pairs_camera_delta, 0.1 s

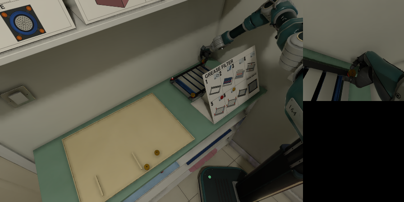R 390 -308 1199, 7 64 76, -31 -71 63, 9, tips 10 29 125, 20 61 125, 7 44 69, -10 41 62, -22 41 56. Base. Camera 1649, -7 -65 -76

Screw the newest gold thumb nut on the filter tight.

position x=+1 y=+0 z=+0 rotation rx=+0.0 ry=+0.1 rz=+0.0 grip=-9 thumb thumb_x=+9 thumb_y=+12 thumb_z=-4 index index_x=-2 index_y=-9 index_z=-3 middle middle_x=+0 middle_y=+0 middle_z=-1 ring ring_x=+0 ring_y=+0 ring_z=+0 little little_x=+0 little_y=+0 little_z=-1 | base forward=+0 left=+0 turn_left=+0.0
